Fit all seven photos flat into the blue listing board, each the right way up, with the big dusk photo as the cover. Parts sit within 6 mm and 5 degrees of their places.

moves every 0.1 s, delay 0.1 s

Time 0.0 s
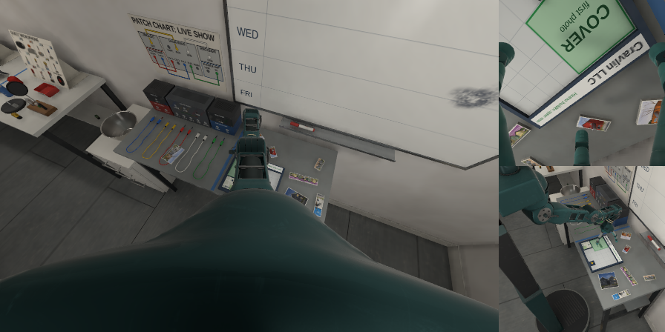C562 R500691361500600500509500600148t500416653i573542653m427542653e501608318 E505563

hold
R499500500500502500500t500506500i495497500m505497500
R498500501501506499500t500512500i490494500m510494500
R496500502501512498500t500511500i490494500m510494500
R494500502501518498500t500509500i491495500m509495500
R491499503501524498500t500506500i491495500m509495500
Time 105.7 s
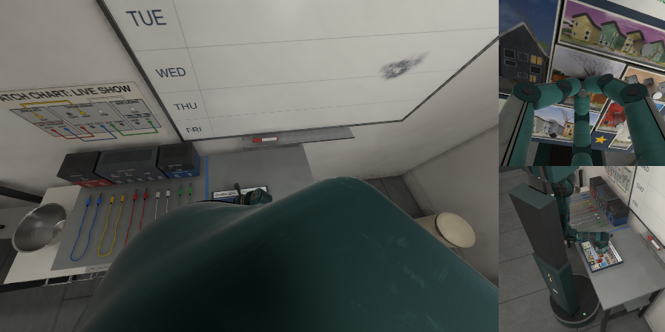C562 R495708296503600501599497486008t500489651i511506652m489507652e487645232 E461563

Rt500498499i501501499m499501499
Rt500497500i502501500m498501500
Rt500492501i506503500m495503500
Ri506504500m495503500
Rm496502500
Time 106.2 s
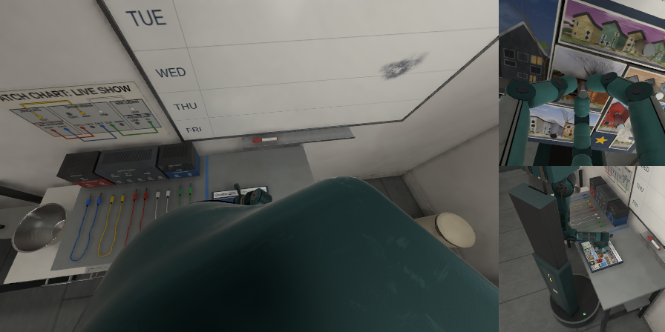C562 R495709296503600500599497486017t500483651i515508652m485509652e487645232 E461563

Rt500497501i502501500
R499494500m499500501
R499484501t500497502
R495471504t500499501
R489460510500500501500
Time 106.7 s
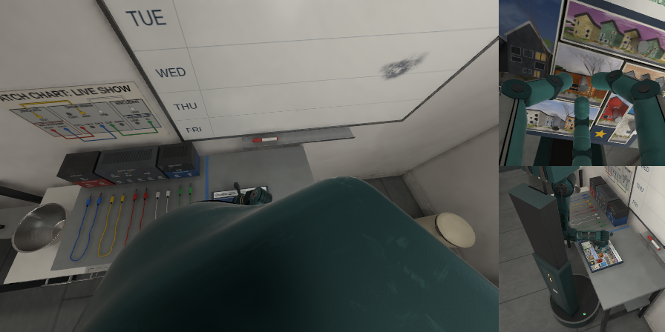C562 R494704296503600500599497486025t500479653i518510652m482510652e487645232 E461563

R485457517500500502500t500501499
R482462523499500502500t500500499
R483470523499500502500t500494500i505503501m495503500
R486479519t500488500i510506500m490506500
R491488511t500487500i512507500m488507500
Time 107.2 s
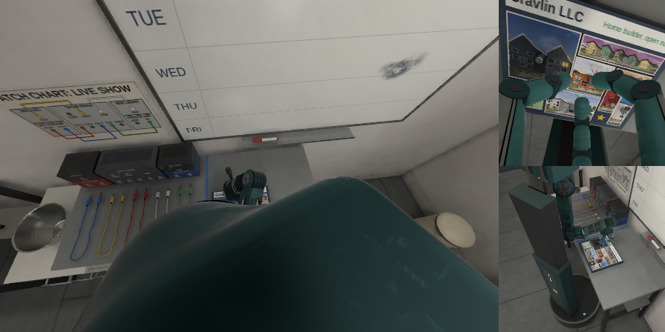C562 R486684306501600500599499487030t500476653i520511652m480511652e491646240 E461563

R496495504
hold
hold
hold
hold
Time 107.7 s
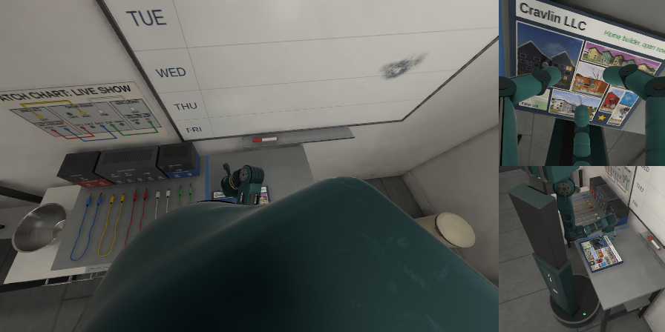C562 R484682308500600500599500486053t500465652i530517652m470518653e491646244 E461563

hold
hold
hold
hold
hold
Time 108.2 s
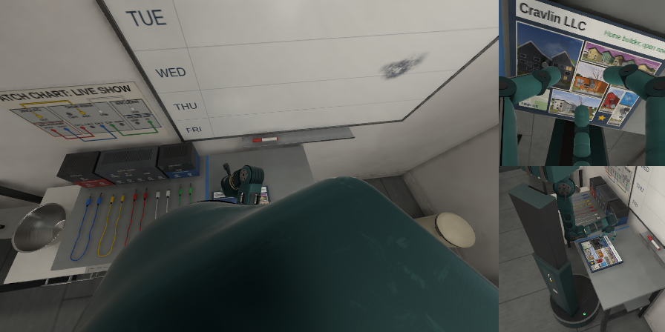C562 R484682308500600500599500486054t500465652i530518652m470518653e491646244 E461563

hold
hold
hold
hold
hold
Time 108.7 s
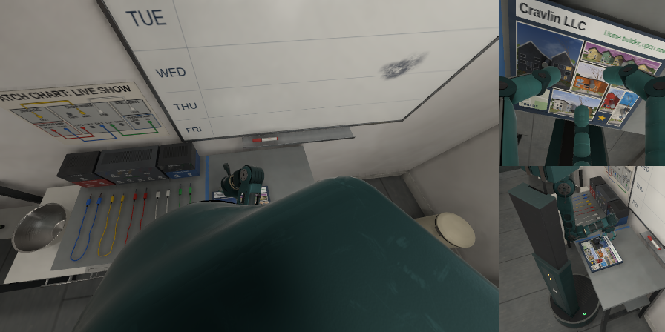C562 R484682308500600500599500486054t500465652i530518652m470518653e491646244 E461563

done
